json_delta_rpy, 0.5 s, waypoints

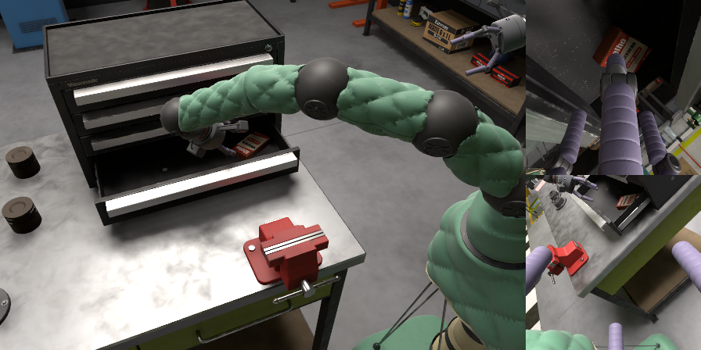R 460 -67 347, 28 89 -37, 95 -32 -6, 102. L 568 540 152, 40 -53 -75, 91 15 39, 59. Camera -266 775 856, 67 -27 -69, -37 -93 0

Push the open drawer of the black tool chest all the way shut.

{"right": {"position": {"x": 0.1, "y": 0.1, "z": -0.1}, "rotation": {"roll": 0.0, "pitch": -0.1, "yaw": 0.0}}, "left": {"position": {"x": -117.0, "y": 64.0, "z": -1.8}, "rotation": {"roll": 19.0, "pitch": 0.1, "yaw": 9.2}, "grip": 0.00}}
